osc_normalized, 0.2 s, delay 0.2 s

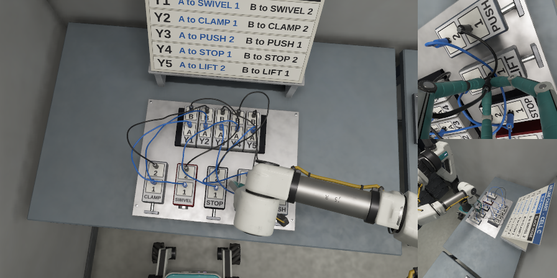R 421 -164 84, 26 -4 -96, -48 86 -16, 8, tips 0 -10 198, 10 6 199, -8 3 198. Base. Camera 310 -67 1083, 24 1 -97, 2 -100 -1

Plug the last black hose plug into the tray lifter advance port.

[0.000, -0.007, -0.007, 0.000, 0.000, 0.000, 1.00, 0.000, 0.000, 0.000, 0.000, 0.000, 0.000, 0.000, 0.000, 0.000, 0.000, 0.000, 0.000]
